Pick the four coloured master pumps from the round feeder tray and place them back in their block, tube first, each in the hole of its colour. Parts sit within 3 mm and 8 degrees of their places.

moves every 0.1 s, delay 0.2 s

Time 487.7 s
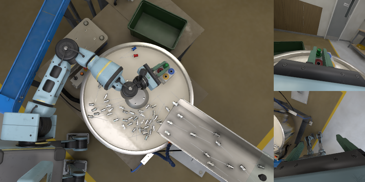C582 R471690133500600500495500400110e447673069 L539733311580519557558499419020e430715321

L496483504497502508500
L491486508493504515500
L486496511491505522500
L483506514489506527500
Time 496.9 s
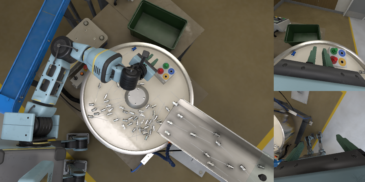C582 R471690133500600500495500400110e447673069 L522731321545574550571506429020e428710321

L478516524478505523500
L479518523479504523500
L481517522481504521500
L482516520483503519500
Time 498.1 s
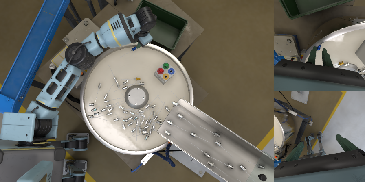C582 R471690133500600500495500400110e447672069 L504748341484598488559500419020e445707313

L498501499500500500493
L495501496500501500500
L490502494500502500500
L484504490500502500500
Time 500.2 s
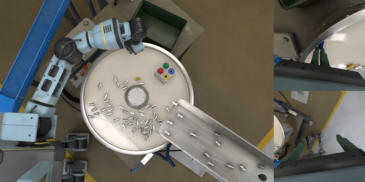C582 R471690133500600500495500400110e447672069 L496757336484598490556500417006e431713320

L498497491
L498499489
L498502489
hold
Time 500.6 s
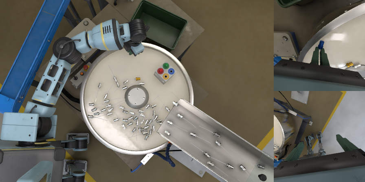C582 R471690133500600500495500400110e447672069 L495757333484598490556500417006e429713321

L499501498
hold
hold
L500500500500500500517
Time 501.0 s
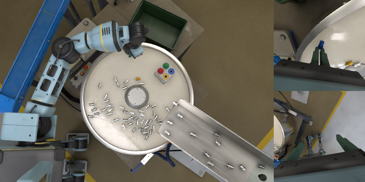C582 R471690133500600500495500400110e447672069 L495757331484598489556500417006e428713321

hold
hold
hold
hold
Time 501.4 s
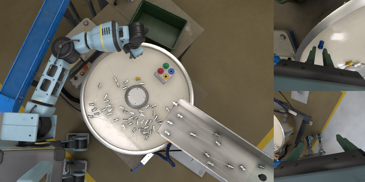C582 R471690133500600500495500400110e447672069 L495757331484598489556500417023e428713321

hold
L504500503
L508500505
L511500507
L512501508
L511501507
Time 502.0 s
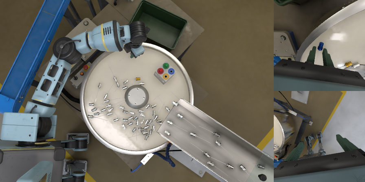C582 R471690133500600500495500400110e447672069 L497757332484598489556500417023e432713320

L508500506
L505500503
L502500501
hold
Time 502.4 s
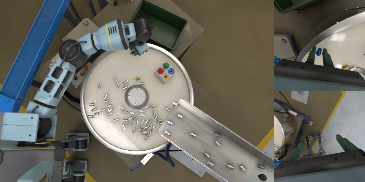C582 R471690133500600500495500400110e447672069 L501757335484598489556500417023e437713317

hold
L500500500500500500477
hold
hold
hold
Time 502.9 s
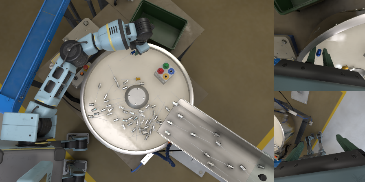C582 R471690133500600500495500400110e447672069 L501758335484598489556500417015e437713317

hold
hold
L500492500
L501482499500500499500
L506470497504500495500
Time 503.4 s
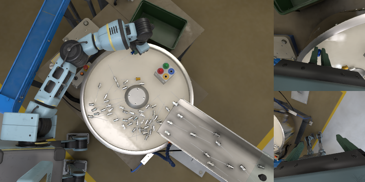C582 R471690133500600500495500400110e447672069 L501757335484598490556500417012e437712317

L511460494509499490500
L519453489514497483500
L526450485519496477500
L530452482521496474500
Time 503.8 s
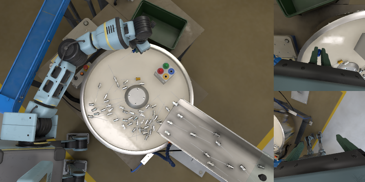C582 R471690133500600500495500400110e447672069 L506740333500600502558502418012e434708319

L532457481521497474500e492494502
L534463479522497474500e498495500
L534467477522496474500e503497498
L535470475522496473500
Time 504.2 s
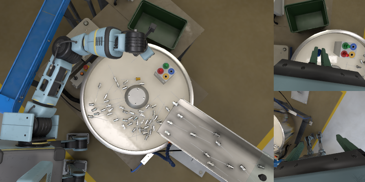C582 R471690133500600500495500400110e447672069 L518722325532590531563504422012e432706319

L536472474521497473500
L535475474521497474500
L533477473521496474500
L528487476519497477500
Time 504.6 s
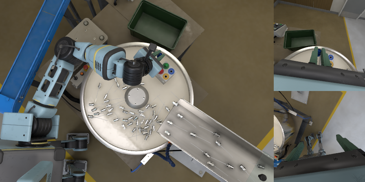C582 R471690133500600500495500400110e447672069 L534709314560556558568502427012e439705316

L521499482515498483500
L511510491508498491500
L503515497e501503500
L500510501
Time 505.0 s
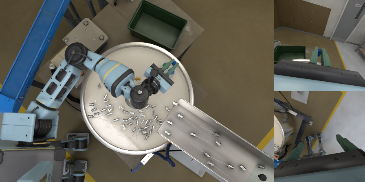C582 R471690133500600500495500400110e447672069 L545705304569520570571499430012e447708312

L500503501500500500500
hold
hold
L499505501
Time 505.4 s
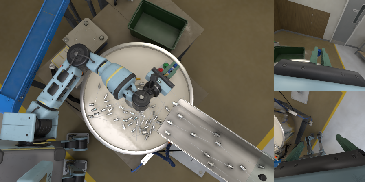C582 R471690133500600500495500400110e447672069 L545709304569519570572498430012e446708312

L499509501500500501500
L500513501
L501516500
L500519500
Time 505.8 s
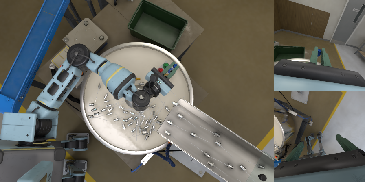C582 R471690133500600500495500400110e447672069 L545711305569519570572499430012e446710312

L500522500
L500528500501500500500
L500531500e499507501
L500526500
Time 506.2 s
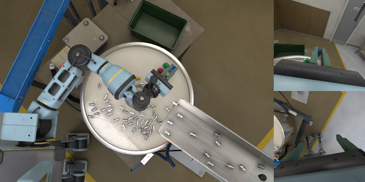C582 R471690133500600500495500400110e447672069 L545721305569519570572499430012e446713313

L500519500
L500514500
L500510500
hold
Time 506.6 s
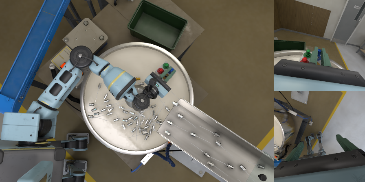C582 R471690133500600500495500400110e447672069 L545731305568519570572500430012e446716313

hold
L500501500500500500510
L500501500500500500508
hold
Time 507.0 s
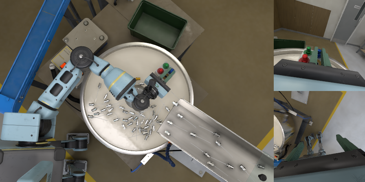C582 R471690133500600500495500400110e447672069 L545733305569519570572500430012e446716312

hold
hold
hold
L500492500
L499485500499500502500
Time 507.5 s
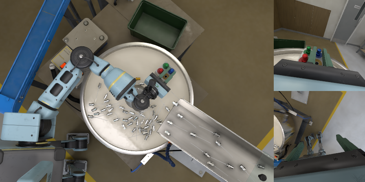C582 R471690133500600500495500400110e447672069 L545733305569519570572500430020e446716312

L493484499496503508500
L486487498493507516500
L479496498490509523500
L474505497488511527500
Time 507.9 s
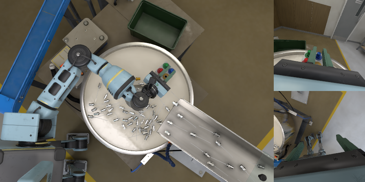C582 R471690133500600500495500400110e447672069 L542727304569531566568504427020e443713315

L472510495487512529500e483490509
L471511494486512529500e487491507
L469513495486511529500e491493504
L469514495487511529500
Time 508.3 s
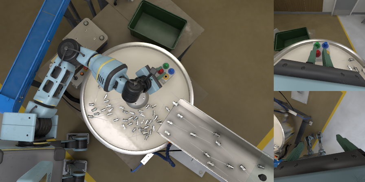C582 R471690133500600500495500400110e447672069 L530730302557569545549514414020e435709318

L468516495487512530500
L467517495487512530500
L466518495487511530500
L466519496487511530500
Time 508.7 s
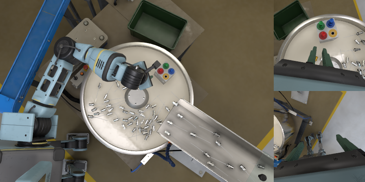C582 R471690133500600500495500400110e447672068 L515736300527594521526513404020e434708319

L468518496488511527500
L474517497490509523500
L484516498494506516500
L493514499497503509500
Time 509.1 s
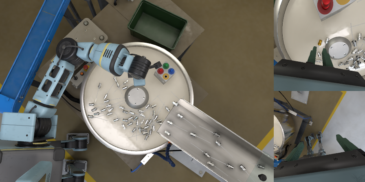C582 R471690133500600500495500400110e447672068 L502744298489599502507502400020e436709318

L497508500e502499500
L499503500500500501500e501497500
hold
hold
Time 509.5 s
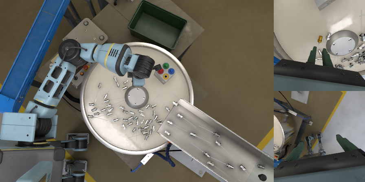C582 R471690133500600500495500400110e447672069 L500748298481598499504500400020e437709317

L498502501500500500493
L496506502
L495510503
L496513502
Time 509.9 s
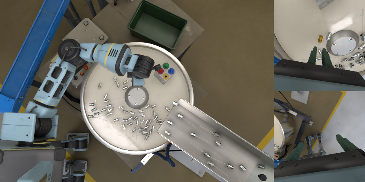C582 R471690133500600500495500400110e447672069 L499749298481598499504500400013e436710318

L498514501
L500513500
L500511500
L500509500
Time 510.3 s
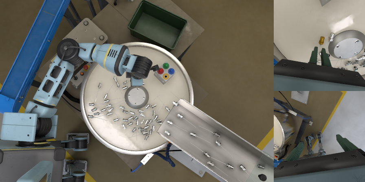C582 R471690133500600500495500400110e447672069 L498755299481598499504500400013e435712319

hold
L500501500
hold
hold
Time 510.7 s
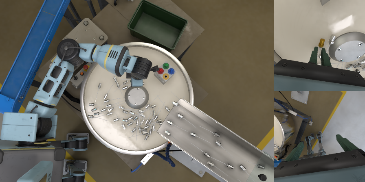C582 R471690133500600500495500400110e447672069 L498757299481598499504500400013e434712319

L500500500500500500487
hold
hold
hold
hold
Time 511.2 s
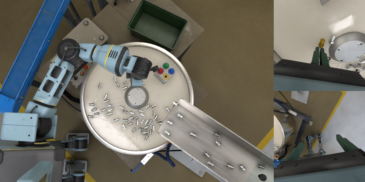C582 R471690133500600500495500400110e447672069 L498757299481598499504500400004e434712319

hold
L499499502
L497497504
L493498509
L491499512
L493501511
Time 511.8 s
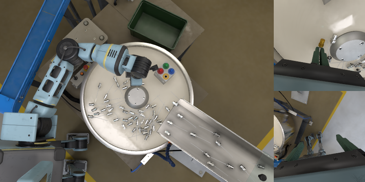C582 R471690133500600500495500400110e447672069 L496757301481598499504500400004e433712320

L496502507
L498502503
hold
hold
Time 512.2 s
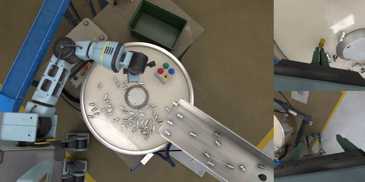C582 R471690133500600500495500400110e447672069 L494757304481598499504500400004e430713321

hold
L500500500500500500519
hold
hold
hold
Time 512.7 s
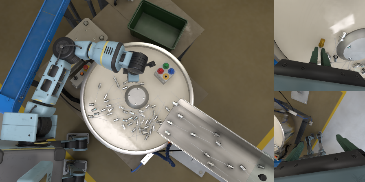C582 R471690133500600500495500400110e447672069 L494757304481598499504500400023e430713321

hold
hold
hold
L506500500
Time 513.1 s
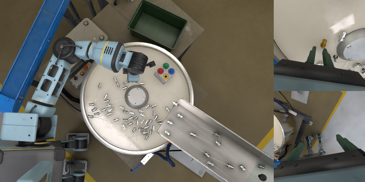C582 R471690133500600500495500400110e447672069 L494757304481598499504500400023e430713321

L511500500
L515501500
L517501501
L516500501
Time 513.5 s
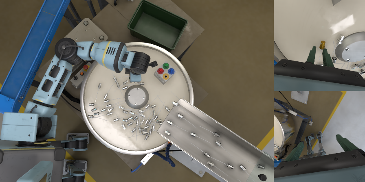C582 R471690133500600500495500400110e447672069 L498757304481598499504500400023e434713319

L513500500
L507500500
L502500500
hold
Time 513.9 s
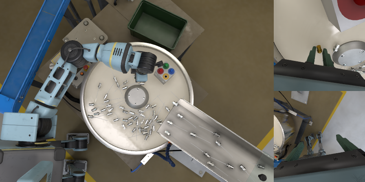C582 R471690133500600500495500400110e447672069 L504757305481598499504500400023e439712317

hold
L501500501500496500500
L503500501500491500500
L504500502500484500500e502496499
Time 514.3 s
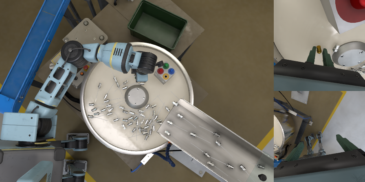C582 R471690133500600500495500400110e447672069 L504757305481598499506500400023e439712317

L505500502500480500500
L505500502500483500500
L503500502500489500500
L502500501500494500500
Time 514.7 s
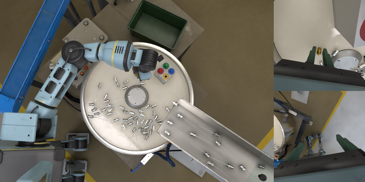C582 R471690133500600500495500400110e447672069 L506757305482598494531500405023e440712316

hold
hold
hold
L499500500500501500477
hold
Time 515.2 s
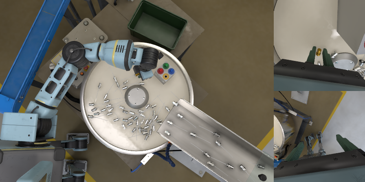C582 R471690133500600500495500400110e447672069 L507757306482598493536500407023e440712316

hold
hold
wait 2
L500493500
L501484500501499499500
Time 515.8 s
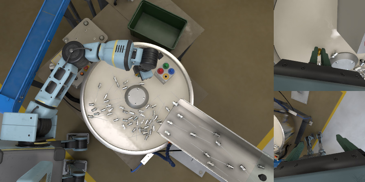C582 R471690133500600500495500400110e447672069 L506757306482598493535500406012e440712316

L505473499503499494500
L509465498506499488500
L514463498510497481500
L519463498513496475500
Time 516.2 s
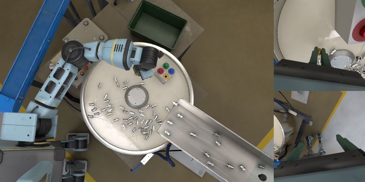C582 R471690133500600500495500400110e447672069 L508749305488599496536501407012e439709317

L522464497515496472500
L523467496516496471500
L524468495515496471500e491496503
L524470496515496472500e495497502
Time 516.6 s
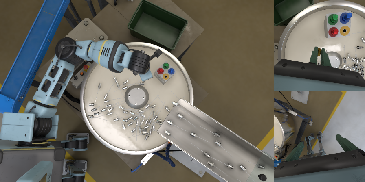C582 R471690133500600500495500400110e447672069 L516732304526595517543505410012e433707319

L525470495515495471500e498500501
L525472494515495471500e501501500
L524473494516496472500
L523473493516496472500
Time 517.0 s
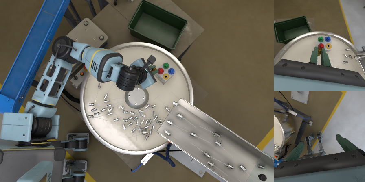C582 R471690133500600500495500400110e447672069 L527719302560569540551504414012e433706319

L521476493514496474500
L517481494512497477500
L510495496508498485500
L504507499504499493500
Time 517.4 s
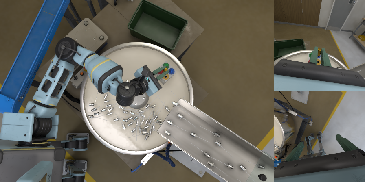C582 R471690133500600500495500400110e447672069 L537708299578530555558501418012e437708317

L502507500
hold
L500501500
hold
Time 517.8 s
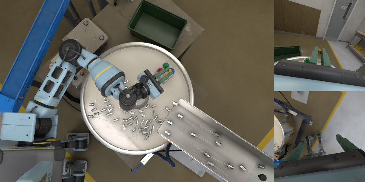C582 R471690133500600500495500400110e447672069 L539709298580519557558499419012e438710317

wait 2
L499505500
L499510500
L500513500
L500515501
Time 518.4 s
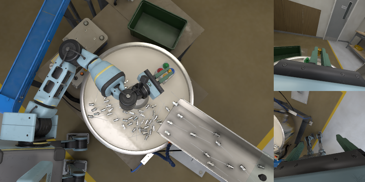C582 R471690133500600500495500400110e447672069 L538711298580520557558499419012e437710317

L500518500e499502501
L500522500e497502502
L500527500
L500531500
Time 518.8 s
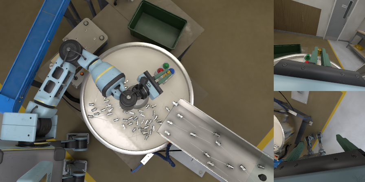C582 R471690133500600500495500400110e447672069 L538718298580520557558499419012e437712318

L500528500
L500520500
L500513500
L500509499
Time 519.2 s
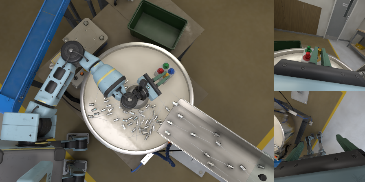C582 R471690133500600500495500400110e447672069 L538730298580520557559499419012e437715318

L500505500
L500502500
hold
hold
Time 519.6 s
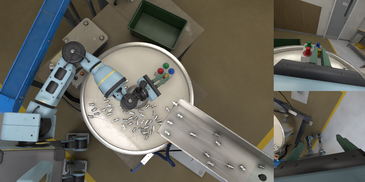C582 R471690133500600500495500400110e447672069 L538733298580519557559499419012e437716318

L500501500500500500510
L500501500500500500508
hold
hold
hold
